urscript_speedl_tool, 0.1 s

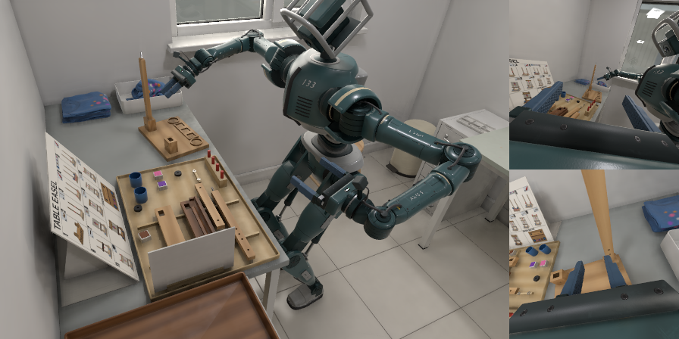R -316 689 1372, -68 54 -49, -55 6 84, 37. L 177 574 747, -71 -14 69, 70 0 71, 110. Base. Camera 876, 4 61 79, 100 -6 0

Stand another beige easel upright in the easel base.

speedl(in_tool([0.014, -0.192, -0.071, -0.12, -0.35, 0.55]), a=5) # right
rq_move(168) # right
speedl(in_tool([0.000, 0.000, 0.000, 0.00, 0.00, 0.00]), a=5) # left
rq_move(0) # left
set_base([0.000, 0.000, 0.00])
